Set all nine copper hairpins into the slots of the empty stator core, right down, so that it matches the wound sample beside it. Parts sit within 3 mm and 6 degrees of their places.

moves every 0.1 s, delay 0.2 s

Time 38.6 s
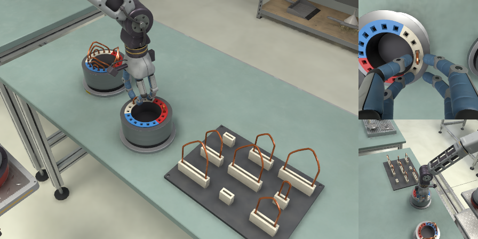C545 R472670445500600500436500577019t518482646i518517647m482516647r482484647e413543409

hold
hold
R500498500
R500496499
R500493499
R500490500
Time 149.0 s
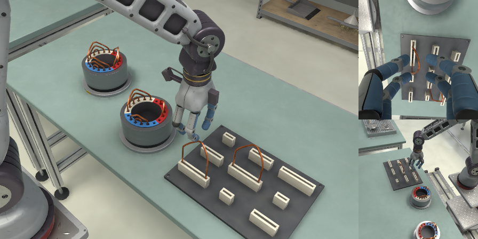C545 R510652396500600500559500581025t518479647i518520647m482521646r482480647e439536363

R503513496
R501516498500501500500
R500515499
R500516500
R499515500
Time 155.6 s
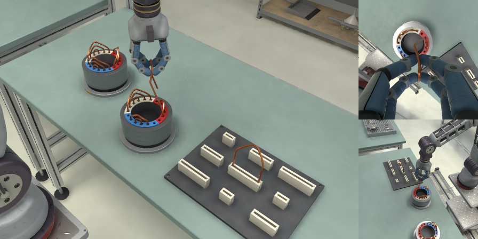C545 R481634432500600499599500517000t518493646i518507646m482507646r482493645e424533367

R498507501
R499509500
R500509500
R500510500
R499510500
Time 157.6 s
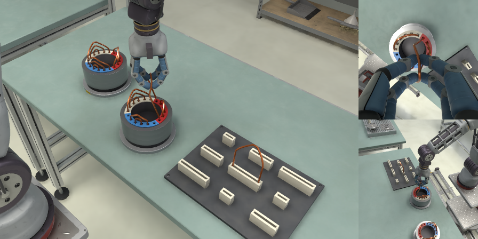C545 R481646433500600500599500516000t518493646i518507646m482507646r482493645e427534372

R499500500
R499501499
R499502499
R500502499
R499502499
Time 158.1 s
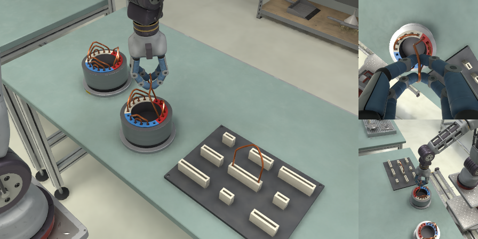C545 R481646433500600500599500516000t518493646i518507646m482507646r482493645e427534372

hold
R500501500
hold
hold
R500500500
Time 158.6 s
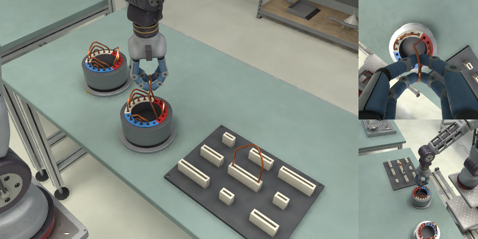C545 R480647433500600500599500516000t518493646i518507646m482507646r482493645e427534372

hold
hold
hold
hold
hold
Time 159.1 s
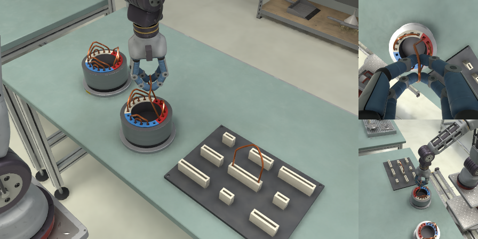C545 R480647433500600500599500516000t518493646i518507646m482507646r482493645e428534372

hold
R500501500
hold
R500501501
R500502501
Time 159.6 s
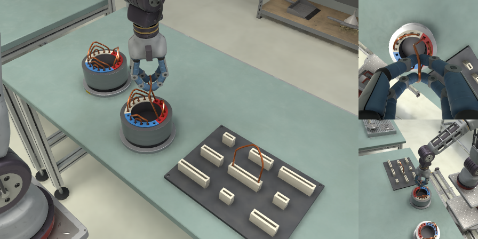C545 R480647433500600500599500516000t518493646i518507646m482507646r482493645e428534372

hold
R500502500
R501503500
hold
R500501500
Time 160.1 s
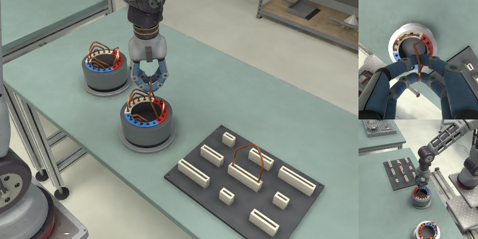C545 R481648433500600500599500516000t518493646i518507646m482507646r482493645e428535372

R500501500
R502501501
R503500501
R504500500
R505500500
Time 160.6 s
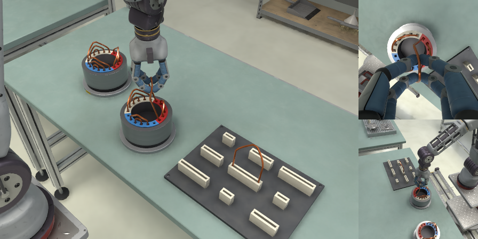C545 R481649433500600500599500516000t518493646i518507646m482507646r482493645e429535373

R506500501
R507500501
R508500501
R507500501
R506501501
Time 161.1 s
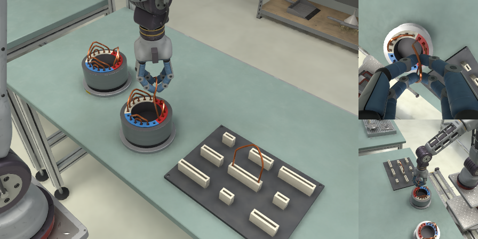C545 R484649434500600500599500516000t518493646i518507646m482507646r482493645e430535374

R505502500
R505502500
R504501500
R503502501m500498500
R501502501m500497500
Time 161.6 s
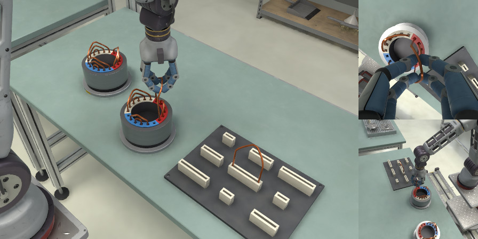C545 R487650434500600500599500516000t518493646i518507646m482507646r482493645e432536375

hold
Rm500499500
hold
Rm500500499
hold
R500501500
hold
R500502500
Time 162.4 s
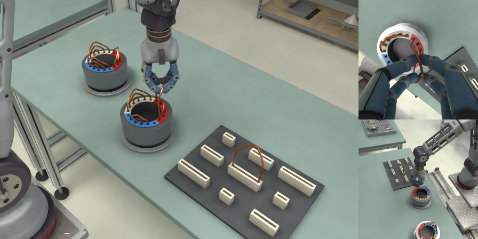C545 R488650434500600500599500516000t518493646i518507646m482507646r482492645e433537376

R500504500
R500506500
R500506500
R500507500
R500509501
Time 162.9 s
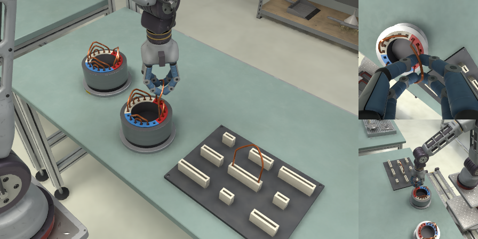C545 R488652434500600500599500516000t518493646i518507646m482507646r482492645e434537377

R500510501
R500509500
R500509500
R500509500
R500509499
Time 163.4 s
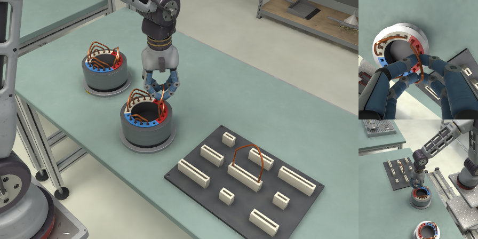C545 R488657434500600500599500516000t518493646i518507646m482507646r482492645e436538379

R500508499
R500508500
R500507500
R500505500
R500504500
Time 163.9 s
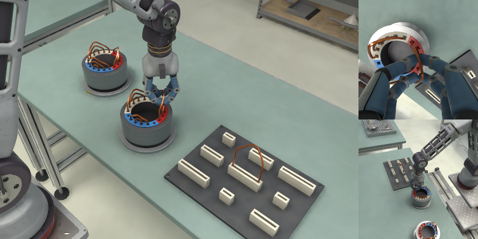C545 R488661434500600500599500516000t518493646i518507646m482507646r482492645e437539381

R500503500
R500502500
hold
hold
hold
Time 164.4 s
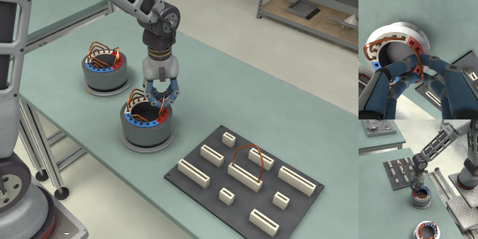C545 R488664434500600500599500516000t518493646i518507646m482507646r482492645e438540381

Rt500495500i500505501m500505501r500496501
Rt500491500i500508501m500508501r500492501
Rt500489501i500511501m500511501r500489501
Rt500491500i500510500m500510500r500490500
hold
hold
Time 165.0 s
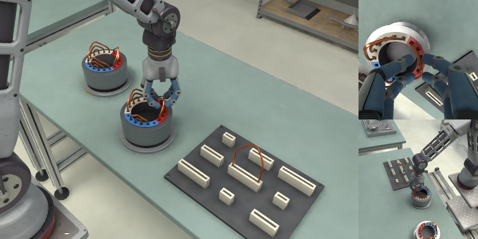C545 R488664434500600500599500516016t518483647i518516647m482516647r482484646e438540381

Rt500499500
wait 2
R500498500
R500495500
R500492499
R500489499
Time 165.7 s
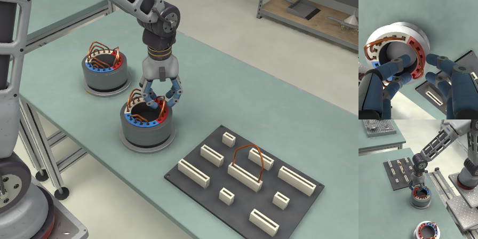C545 R488663434500600500599500516025t518480646i518521647m482521646r482479646e438540381

R501486498
R503485496499499500500
R507486494500498500500
R511488492500496500500
R515491489500495500500
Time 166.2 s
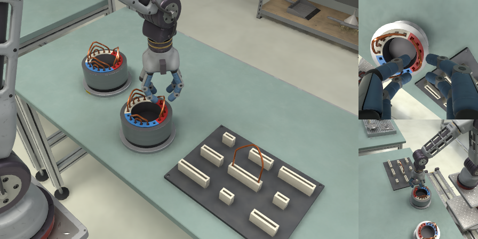C545 R488657433500600500599500517025t518480646i518521647m482521646r482479646e436538378

R518495487500494500500
R522497484500492500500
R525499482499491500500
R527500479499491500500
R528500478500490500500
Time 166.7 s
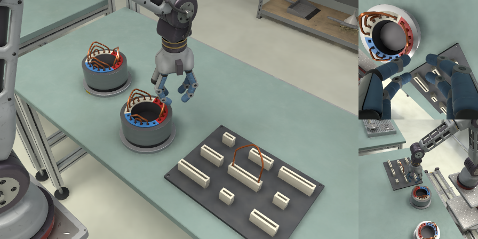C545 R498653426500600500596500528025t518480646i518521647m482521646r482479646e438538375

R529499478500490500500
R529499478500490500500
R529499477500490500500
R529500476500490499500
R529501477499490499500
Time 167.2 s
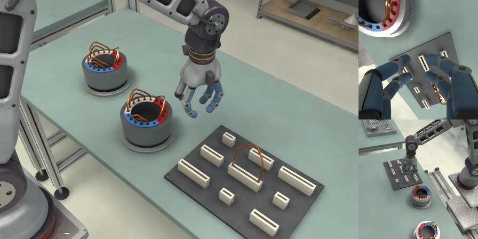C545 R514652414500600501589500546025t518480646i518521647m482521646r482479646e445539373

R529500477499490500500
R529500477500489500500
R529500476500490499500
R528500478500491499500
R527500480500491500500
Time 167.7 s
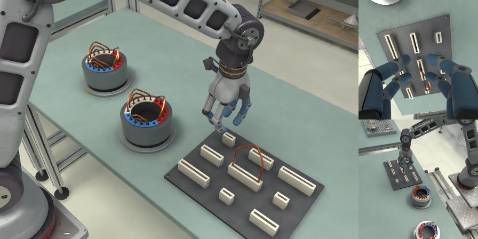C545 R530652402500600500578500562025t518480646i518521647m482521646r482479646e454542370

R524500483500492500500
R520502485499493500500
R516504489499494499500
R513507492500496499500
R509510494500497500500
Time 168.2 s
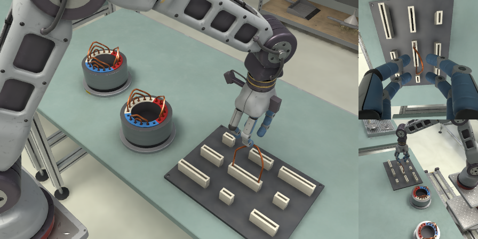C545 R543653392500600500568500573025t518480646i518521647m482521646r482479646e462546367

R505514497
R502515499
R500515499
R500516500
R500515500
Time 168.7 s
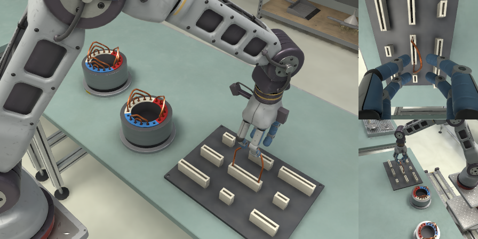C545 R546659390500600500565500576025t518480646i518521647m482521646r482479646e467550367

R500513500
R500511500
R500508500
R500505500
hold
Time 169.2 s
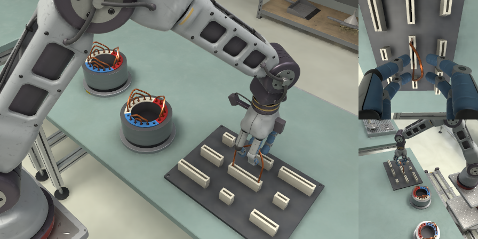C545 R546666390500600500566500575025t518480646i518521647m482521646r482479646e470552368

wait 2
R499500500t500503500i500497500m500497500r500503500
Rt500503499i500496499m500496499r500504499
R499500501t500508497i500488496m500488496r500511496
Rt500501500i500499500m500499500r500501500
Rt500503500i500495499m500496499r500504499
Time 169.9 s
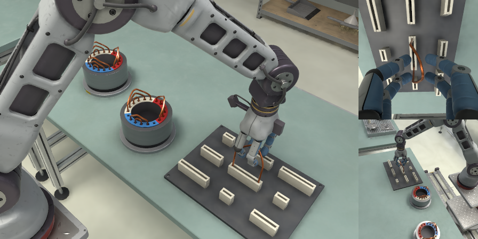C545 R546667390500600500566500575021t518482646i518519646m482519646r482481646e471552368

Rt500497502i500504502m500504502r500496502
hold
Rr500497502
Rm500502501
Rt500509500i500495501m500496501r500504501
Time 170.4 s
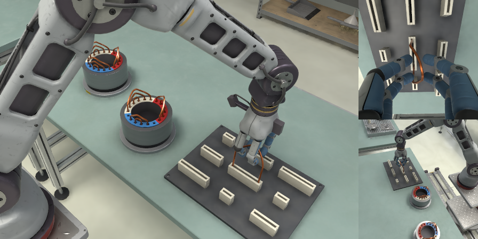C545 R546667390500600500566500575018t518483647i518516646m482516646r482483646e470552368

Ri500495500r500505500
Rt500509499i500494500m500494500r500506500
Ri500493499m500493499r500507499
Ri500494499m500493499r500507499
Rm500495499
hold
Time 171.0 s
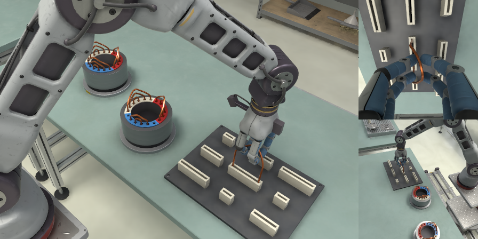C545 R546667390500600500566500575002t518493646i518510647m482511647r482489647e471552368

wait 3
R500499500
R500497500
R500495500
R500493500
R500490500
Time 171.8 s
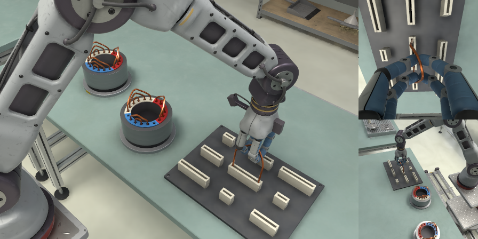C545 R546666390500600500566500575000t518493646i518507646m482507646r482493646e470552368

R500487500
R499484499
R499482498
R497481496
R495482495500501500500
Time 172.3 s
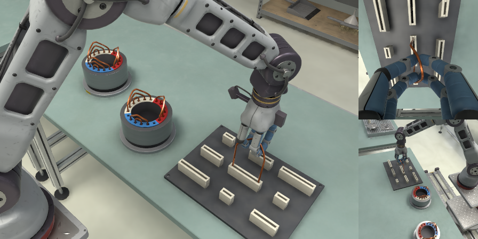C545 R546660390500600500566500576000t518493646i518507646m482507646r482493646e468550367

R495481496500504500500
R497482498500507500500
R498481500500509500500r500501499
R496481501500511500500
R494481504500515500500
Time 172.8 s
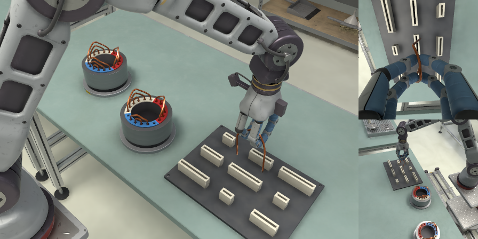C545 R544650388500600500571500571000t518493646i518507646m482507646r482493646e462546365

R492481505500517500500
R491482506500518500500
R489482507500519501500
R487484508500520501500
R484487509500520500500
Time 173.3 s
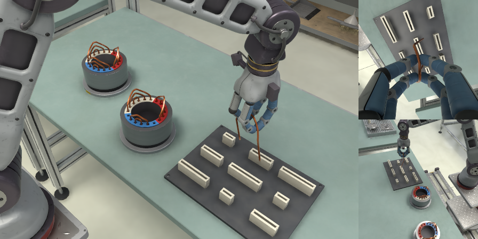C545 R540640390500600500588500547000t518493646i518507646m482507646r482493646e456543364

R482489511500519500500
R481491512500519500500
R480494512500519500500
R477496513500519500500
R477498514500519500500
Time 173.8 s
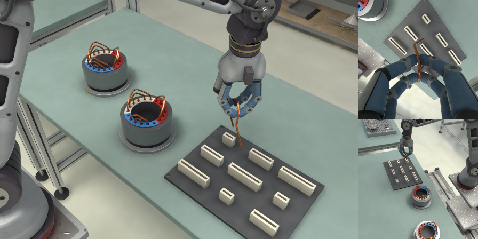C545 R530633396500600500599500511000t518493646i518507646m482507646r482493646e448539364

R477499514500519500500
R478500513501520501500
R477499513501520501500
R476500513500519500500
R476501514500519500500
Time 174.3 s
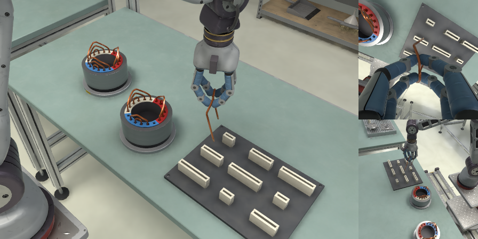C545 R518633403500600500597500475000t518493646i518507646m482507646r482493646e439536364

R477500514500519500500
R478500515500519500500
R478499514500519500500
R478500514500520501500
R477500513501520501500
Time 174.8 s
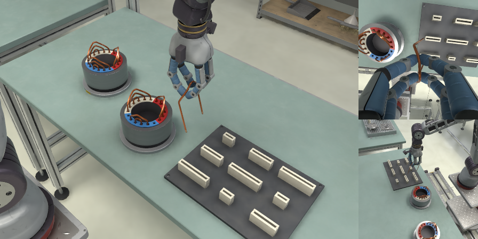C545 R505633411501600500582499443000t518493646i518507646m482507646r482493646e432534364

R477501513501519500500
R476500514500519500500
R476500515500519500500
R478500515500519500500
R479500514500520501500
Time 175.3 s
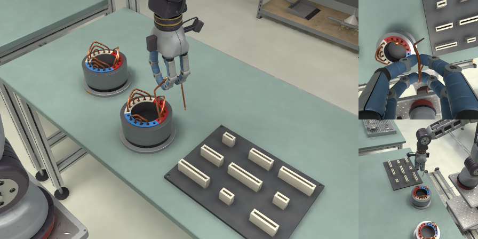C545 R494633417500600500559500419000t518493646i518507646m482507646r482493646e426533363

R481500512500520501500
R482500510501519500500
R484500510501519500500
R487500508500519500500
R488500507500519500500
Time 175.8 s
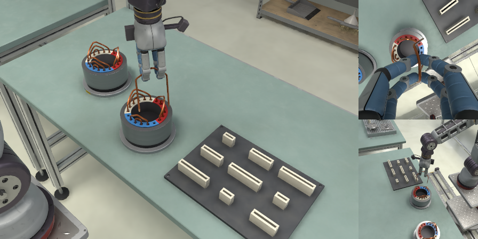C545 R482633424500600500523500403000t518493646i518507646m482507646r482493646e422532363

R489499506500520500500
R492500505500519501500
R494502503500518501500
R496505502500516500500
R497508502500514500500
